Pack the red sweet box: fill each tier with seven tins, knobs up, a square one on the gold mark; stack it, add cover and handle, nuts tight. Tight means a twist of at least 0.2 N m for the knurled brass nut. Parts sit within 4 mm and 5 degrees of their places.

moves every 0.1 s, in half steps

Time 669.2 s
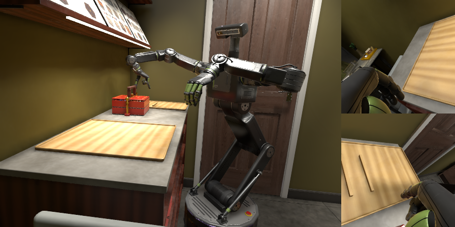C512 R447546658498600501586501550065t516494624i515606624m506543574r490540566l479539559e496485666 L521541472484598485574521564025t515473624i521434625m504433626r488434622l473431609e617513462

hold
hold
hold
hold
hold
Rt499497500
hold
hold
hold
Rt498500500
hold
hold
hold
hold
hold
hold
Rt499499499
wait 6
Rt498498500
hold
hold
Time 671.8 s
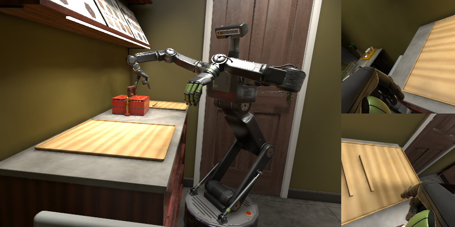C512 R447546658498600501586502550067t516493624i515606624m506543574r490540566l479539559e496485666 L521541472484598485574521564025t515473624i521434625m504433626r488434622l473431609e617513462

hold
hold
hold
hold
Rt498500499
hold
hold
Rt498499500
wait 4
Rt498499499
hold
hold
Rt498499500
hold
hold
hold
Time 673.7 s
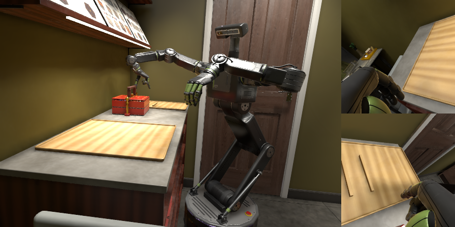C512 R447546658498600501586502550066t516494624i515606624m506543574r490540566l479539559e496485666 L521541472484598485574521564025t515473624i521434625m504433626r488434622l473431609e617513462

hold
Rt498499500
hold
R502498502500502500500t499513502i500487502
R503498506t499515501i500483502
R506498511i500485501
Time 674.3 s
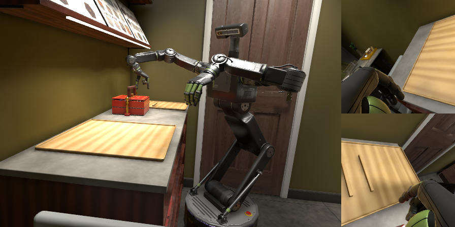C512 R447546658498600501587501549047t515505625i515591626m506543574r490540566l479539559e496485666 L521541472484598485574521564025t515473624i521434625m504433626r488434622l473431609e617513462

R507496517500496502500t500508499i500489500
R507496517t500510500i500489500
R506496511t500512500i500489500
Rt500505500i500493500
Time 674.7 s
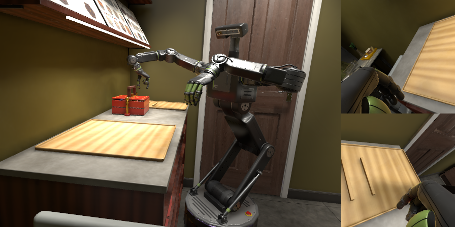C512 R448546661497600501586502551029t515517625i515578626m506543574r490540566l479539559e498485669 L521541472484598485574522564025t515473624i521434625m504433626r488434622l473431609e617513462

R502498500t501504499m500500499r500500499
Rt500502500i500496500m500501500r500500499
Rr500501500
Rt500502500i500495500r500500501
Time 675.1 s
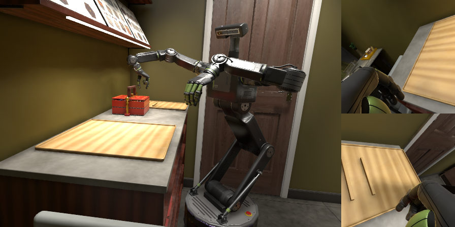C512 R448546661497600501586502551024t515519625i515574626m506544574r490541566l479539559e498485669 L521541472484598485574521564025t515473624i521434625m504433626r488434622l473431609e617513462

Ri500499500
R503498504500496500500
R503498506500492498500
R505498507499488496500e501508508
R506498511499484496500m500499500
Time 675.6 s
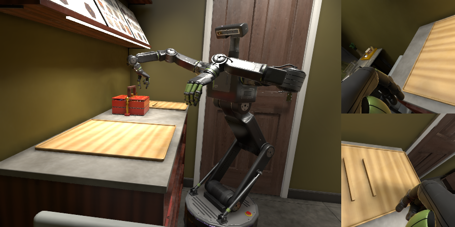C512 R448546662499600500583501556023t515521624i515574626m506544574r490540566l479539559e498485670 L521541472484598485574521564025t515473624i521434625m504433626r488434622l473431609e617513462

R505498513500484498500
R504498511500482498500
R506498511500482498500
R506498511500480500500e507504517
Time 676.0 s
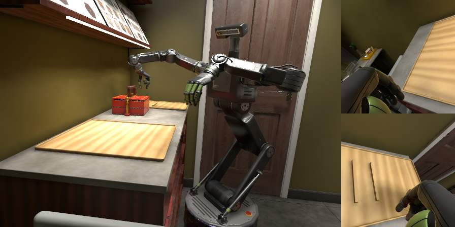C512 R449546664500600500575500566023t515521624i515574626m507543574r490540566l479539559e499485672 L521541472484598485574521564025t515473624i521434625m504433626r488434622l473431609e617513462

R504496511500480502500e508508521
R504496511500478502500
R504496511500476502500
R506498511501476504500
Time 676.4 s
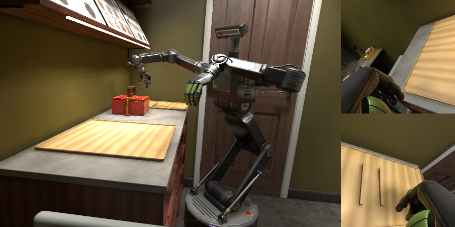C512 R449546666499600500563501578023t515521624i515574626m507543574r490540566l479539559e501486677 L521541472484598485574522564025t515473624i521434625m504433626r488434622l473431609e617513462

R506498511501476504500e513508528
R506498511503474506500e514514530
R504498511503474506500
R504498511501474506500
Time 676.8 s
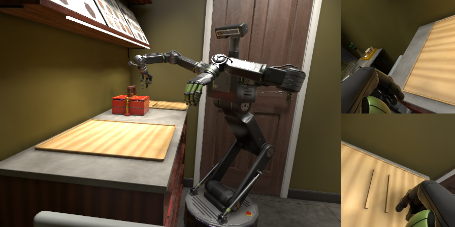C512 R450546669496600501549501587023t515521624i515574626m507543574r490540566l479539559e505488684 L521541472484598485574521564025t515473624i521434625m504433626r488434622l473431609e617513462

R506496511501472504500
R506496509503472504500e515516528
R506498509505472503500e513522526
R504500509503472504500e515520526
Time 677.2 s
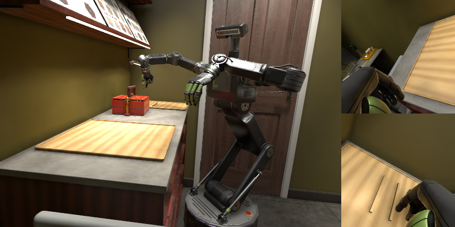C512 R450545671493600501528501596023t515521624i515574626m507543574r490540566l479539559e508491690 L521541472484598485574522564025t515473624i521434625m504433626r488434622l473431609e617513462

R504498509502472502500e515522526
R504498509502470502500e515524526
R504498509504468501500e517524525
R502498510504468501500e519526525
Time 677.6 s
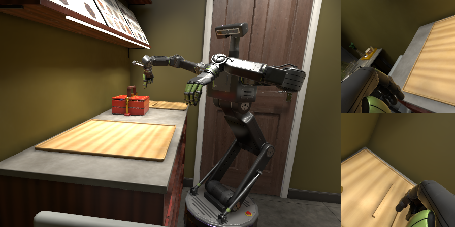C512 R450546673491600501505499600023t515521624i515574626m507543574r490540566l479539559e512496696 L521541472484598485574521564025t515473624i521434625m504433626r488434622l473431609e617512462

R502498510502468502500e519530525
R501498508502468502500
R501498508504468501500
R501498506504466501500
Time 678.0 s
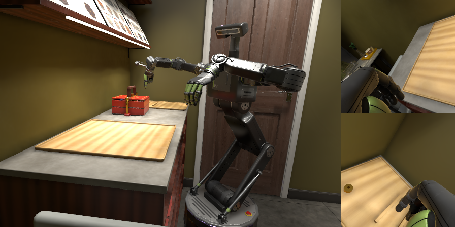C512 R450546675490600502481496598023t515521624i515574626m507543574r490540566l479539559e516502701 L521541472484598485574521564025t515473624i521434625m504433626r488434622l473431609e617512462

R501498506502466502500
R501498506502468502500
R501498504504470499500
R500498502504470499500
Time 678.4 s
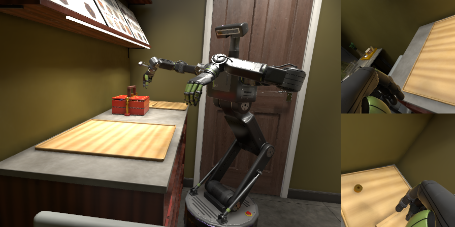C512 R450546676490599502458494591023t515521624i515574626m507543574r490540566l479539559e521507705 L521541472484598485574521564025t515473624i521434625m504433626r488434622l473431609e617512462

R500498500502468500500
R500498500502468500500
R498498500504468497500
R498498498504470497500
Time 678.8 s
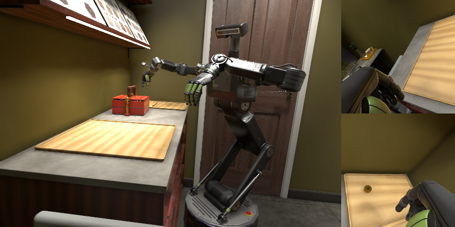C512 R449546676491600502437493578023t515521624i515574626m507543574r490540566l479539559e525512708 L521541472484598485574521564025t515473624i521434625m504433626r488434622l473431609e617512462

R498498498502470498500
R498498498502470498500
R495498497502468498500
R495500497502468498500
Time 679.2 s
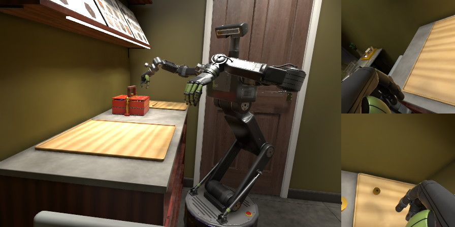C512 R448546675493600501421494561023t515521624i515574626m507543574r490540566l479539559e529515709 L521541472484598485574521564025t515473624i521434625m504433626r488434622l473431609e617512462

R495500497502470498500
R495500495502470498500
R495498495500470498500
R495498497500472498500
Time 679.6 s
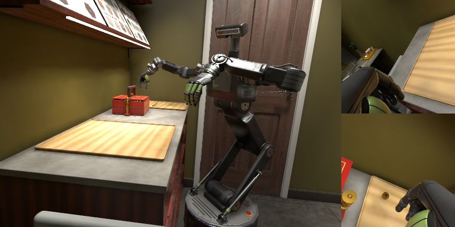C512 R446546674495600501409495542023t515521624i515574626m507543574r490540566l479539559e531517711 L521541472484598485574521564025t515473624i521434625m504433626r488434622l473431609e617512462

R495500495500472498500
R493500493502470498500
R490500492502470500500
R490498488500472500500
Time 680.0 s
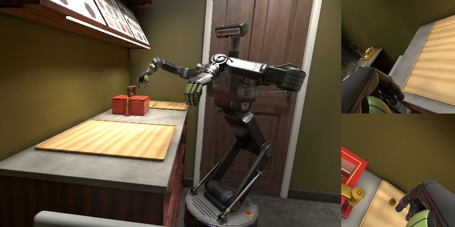C512 R444547673496600501402496521023t515521624i515574626m507543574r490540566l479539559e532518711 L521541472484598485574522564025t515473624i521434625m504433626r488434622l473431609e617512462

R489498486500470498500
R486500480500470498500
R484500479500470498500
R485500476500472498500
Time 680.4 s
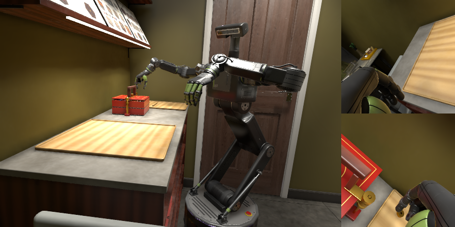C512 R441547669498600500400498499023t515521624i515574626m507543574r490540566l479539559e530516710 L521541472484598485574522564025t515473624i521434625m504433626r488434622l473431609e617512462

R485500476500474498500
R485500476500476498500
R488500478500480498500
R490500479500484500500
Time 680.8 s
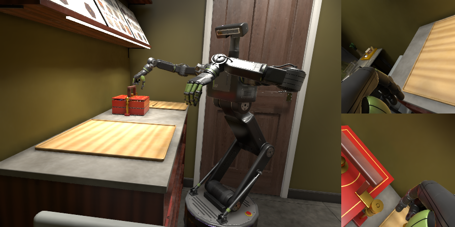C512 R438548665500600500402500482023t515521624i515574626m507543574r490540566l479539559e526512708 L521541472484598485574522564025t515473624i521434625m504433626r488434622l473431609e617512462

R492500479500486500500
R494502479500490500500
R494500479500490500500
R494500481498492500500
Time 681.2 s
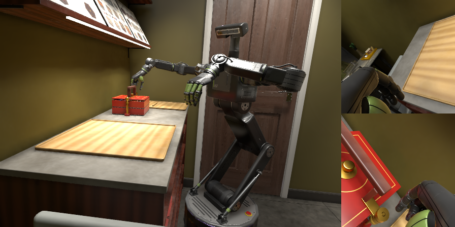C512 R436549659501600500404501472023t515521624i515574626m507543574r490540566l479539559e523510706 L521541472484598485574521564025t515473624i521434625m504433626r488434622l473431609e617512462

R494500481498492502500
R497500482500494502500
R498498488500496500500
R501496492
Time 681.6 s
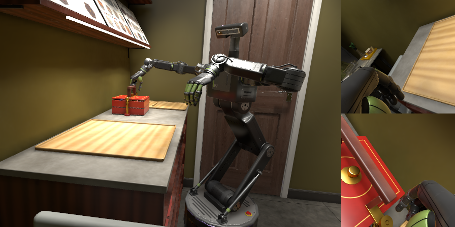C512 R434549656500600500405500468023t515521624i515574626m507543574r490540566l479539559e521508705 L521541472484598485574521564025t515473624i521434625m504433626r488434622l473431609e617512462

hold
hold
hold
R502498500500502500500
R502498500500504500500
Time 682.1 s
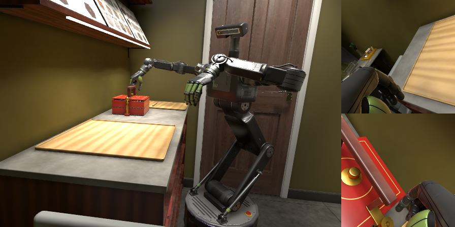C512 R434549655500600500405500468023t515521624i515574626m507543574r490540566l479539559e521508705 L521541472484598485574522564025t515473624i521434625m504433626r488434622l473431609e617512462

R502500500500510500500
R502500500500516502500
R502500500500520502500
R504500501500524500500
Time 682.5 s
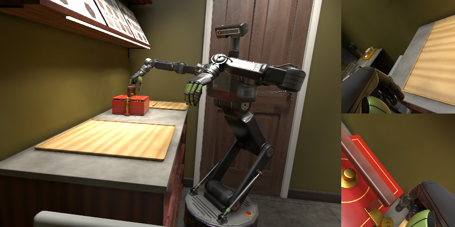C512 R434550655500600500402500478023t515521624i515574626m507543574r490540566l479539559e521508705 L521541472484598485574521564025t515473624i521434625m504433626r488434622l473431609e617512462

R504500499500528500500
R504502499500530500500
R502502500500532500500
R502502500500534500500
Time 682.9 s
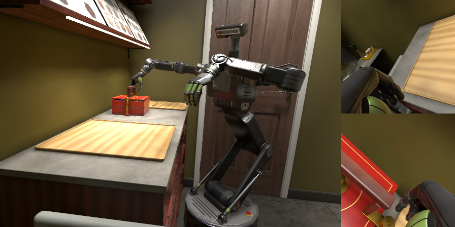C512 R434550656500600500400500497023t515521624i515574626m507543574r490540566l479539559e520507704 L521541472484598485574521564025t515473624i521434625m504433626r488434622l473431609e617512462

R502504500502534500500
R502504500502534500500
R502504500500532500500
R502504500500530500500
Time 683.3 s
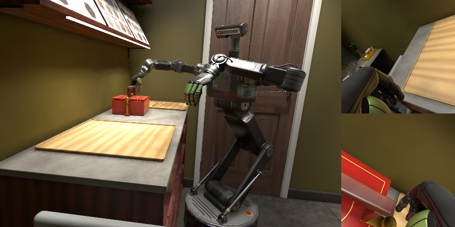C512 R434552656500600500403500522023t515521624i515574626m507543574r490540566l479539559e517505701 L521541472484598485574521564025t515473624i521434625m504433626r488434622l473431609e617512462

R504504499500528500500
R504502499500524500500
R502504500500520500500
R502504500500520500500
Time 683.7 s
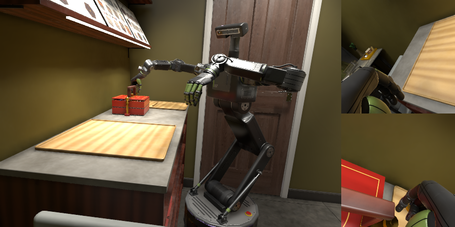C512 R434553656500600500410500543023t515521624i515574626m507543574r490540566l479539559e514503699 L521541472484598485574521564025t515473624i521434625m504433626r488434622l473431609e617512462

R502506502502520500500
R502506500502518500500
R502506500500516500500
R502506500500514500500
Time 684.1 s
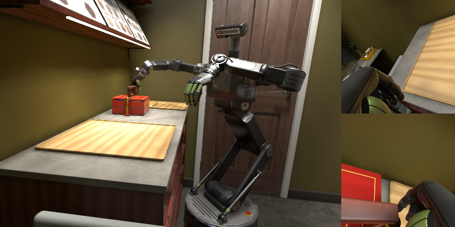C512 R434555656500600500416500555023t515521624i515574626m507543574r490540566l479539559e511502696 L521541472484598485574521564025t515473624i521434625m504433626r488434622l473431609e617512462

R502504500500512500500
R502502500500508500500
hold
hold
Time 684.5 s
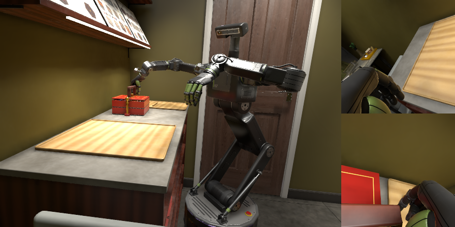C512 R434556656500600500420500560023t515521624i515574626m507543574r490540566l479539559e510502695 L521541472484598485574521564025t515473624i521434625m504433626r488434622l473431609e617512462

Rt500502500i500497500
Rt500505500i500494500
Ri500494500
Rt500504500i500494500
Rt500504500i500494500
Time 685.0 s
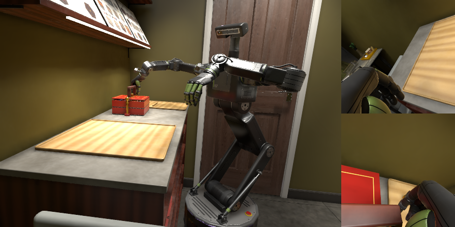C512 R434556656500600500420500560015t515525624i515568626m507543574r490540566l479539559e510502695 L521541472484598485574521564025t515473624i521434625m504433626r488434622l473431609e617512462

Rt500504500i500494500
Rt500504500i501493500
Rt500501500i500496499
Rt500507498i501492497m500500499r500500498l500500499
Rt501513496i502487495m500500497r500500497l501500497
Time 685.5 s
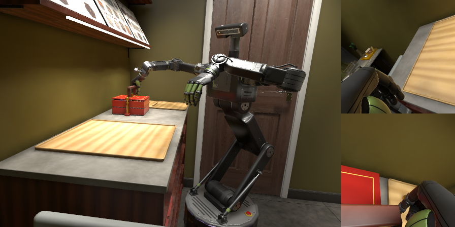C512 R434556656500600500420500560011t515527624i515563626m507543574r490540566l478539559e510502695 L521541472484598485574521564025t515473624i521434625m504433626r488434622l473431609e617512462

Rt501515496i502485495
Rt501515496m500500497r500500497
Rm500500497r500500497l501500498
Rm500500497l500500498
Rm500500497r500500497l500500498
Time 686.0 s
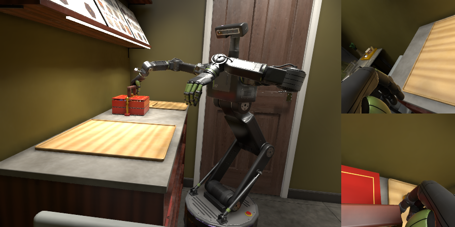C512 R434556656500600500420500560010t515528624i515562625m507543570r490540562l479539556e510502695 L521541472484598485574521564025t515473624i521434625m504433626r488434622l473431609e617512462

Rm500500497r500500497l500500498
hold
Rm500500497r500501497l500501498
hold
hold
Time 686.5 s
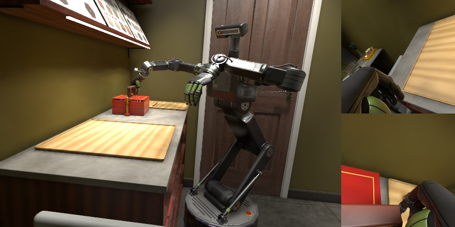C512 R434556656500600500420500560010t515528624i515562625m507544565r490541557l479540552e510502695 L521541472484598485574521564025t515473624i521434625m504433626r488434622l473431609e617512462

R504498499500496500500m500501498r500501499l500501499
R504498499500488500500
R502496500500482500500
R502498502500480500500r499501499l500501499
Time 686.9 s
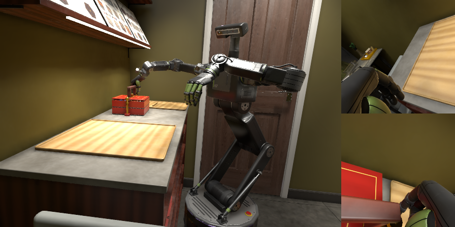C512 R434556656501600500414500552011t516528624i515563625m507545563r490541557l478541551e511503696 L521541472484598485574521564025t515473624i521434625m504433626r488434622l473431609e617512462

R502498500500476502500
R502498500500472502500
R502498500500470500500
R502498498498470500500
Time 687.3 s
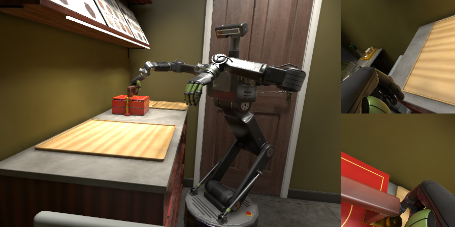C512 R434556656500600500406500533010t518528624i515563625m507545563r490542556l478542551e515505700 L521541472484598485574522564025t515473624i521434625m504433626r488434622l473431609e617512462

R502498498498468500500t497514496r500501500
R502498498500466500500
R502498498500464500500
R502498500500464500500
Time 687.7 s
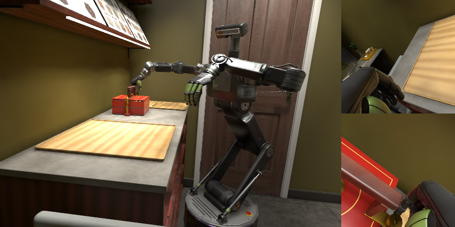C512 R434556655500600500400500508010t518528624i515563625m507545563r490543556l478542551e518507703 L521541472484598485574521564025t515473624i521434625m504433626r488434622l473431609e617512462

R502496500500466500500
R502498498498468500500t496514496
R502498498498468500500
R504496499500470502500
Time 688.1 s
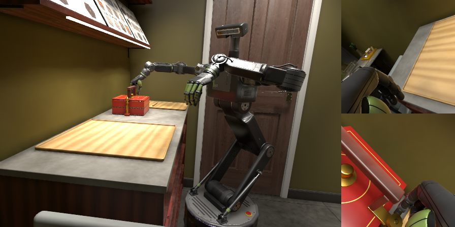C512 R434556655500600500401500484010t517528624i515563625m507545563r490543556l478542551e520509704 L521541472484598485574522564025t515473624i521434625m504433626r488434622l473431609e617512462

R504498499500472502500
R502498500500476500500
R502498500500478500500
R502498498500480500500
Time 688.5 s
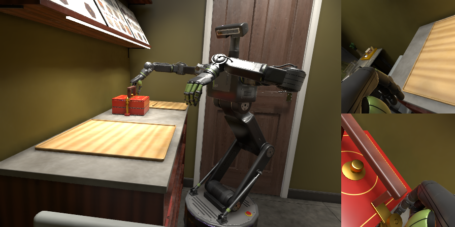C512 R434556655500600500405500467010t517528624i515563625m507545563r490543556l478542551e521510705 L521541472484598485574521564025t515473624i521434625m504433626r488434622l473431609e617512462

R502498500500488500500
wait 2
Rt498509498i502490497
Rt499502500i500498500
Rt500498500i500502500
Rt500497500i500504500
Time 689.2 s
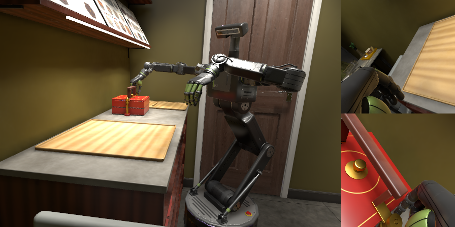C512 R434556655500600500407500464013t517526624i515564626m507545563r490543556l478542551e521510705 L521541472484598485574521564025t515473624i521434625m504433626r488434622l473431609e617512462

Rt500494500i500508500m500500501r500500501l500500501
Rt499493500i500508500m500500502r500499502l500498504
Rt499497500m500500506r500498506l500499503
Rt499499500i500502500m499500506r500499504l500499504
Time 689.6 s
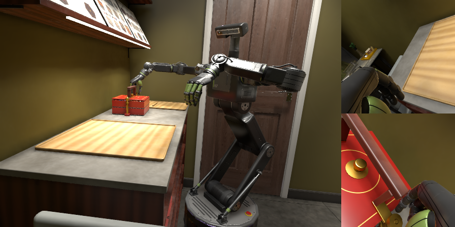C512 R434556655500600500407500464023t516521624i515573626m507544567r490541560l478541554e521510705 L521541472484598485574521564025t515473624i521434625m504433626r488434622l473431609e617512462

R504496499500502500500t499501500m499500506
R504496499500510500500m500499505r500498503l501498504
R502496500500518500500m500500502r500498504
R502498500500526500500m500500502l501499503
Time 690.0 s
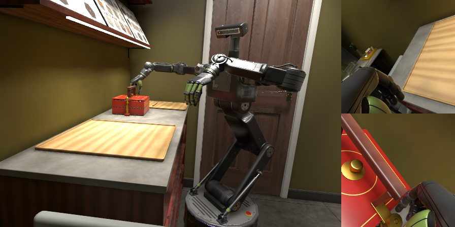C512 R434556655500600500404500473022t515521624i515573626m506544572r490539564l478539558e521510705 L521541472484598485574522564025t515473624i521434625m504433626r488434622l473431609e617512462

R502498500500530500500m500500502r500500502
R502496500500534500500r500501501
R502496500500536500500r500501501
R504496499500538502500
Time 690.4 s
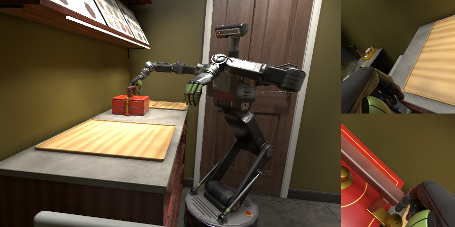C512 R434556655500600500400500499022t515521624i515573626m506543574r490540566l479539559e520509704 L521541472484598485574521564025t515473624i521434625m504433626r488434622l473431609e617512462

R504498499500540502500
R502498500500542500500e483482483
R502498500500542498500e478476482
R502494502500540500500
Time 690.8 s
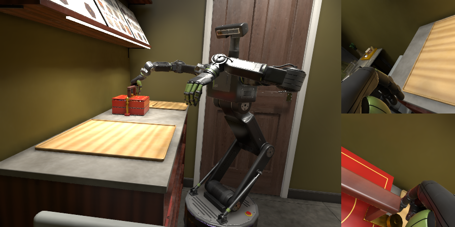C512 R434556655500600499403500526022t515521624i515573626m506543574r490540566l479539559e516506701 L521541472484598485574521564025t515473624i521434625m504433626r488434622l473431609e617512462

R502498502502536500500
R502498500502534500500
R502498500500530500500
R504498499500526500500
